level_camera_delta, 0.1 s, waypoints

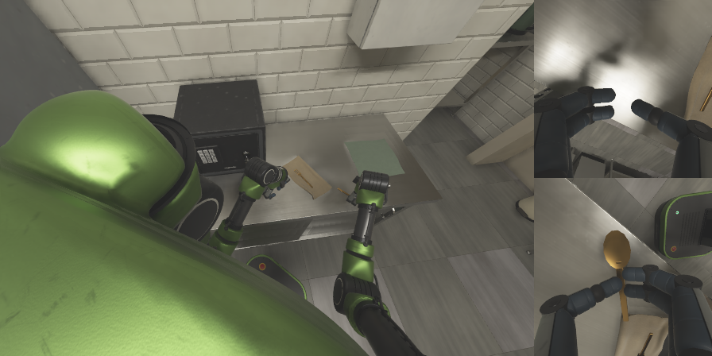R 385 736 334, -3 100 -3, -63 -4 -77, 0, tips 0 -9 129, 12 8 130, -12 8 131. L 35 688 341, 0 100 0, 81 0 58, 18, tips 0 18 129, 12 -17 131, -12 -17 131. Camera 1670, 0 86 51, 100 0 0

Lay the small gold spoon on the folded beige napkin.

R480489517t500503499i500498499m500498499 L500500500500500500499t500500500i500500500m500500500
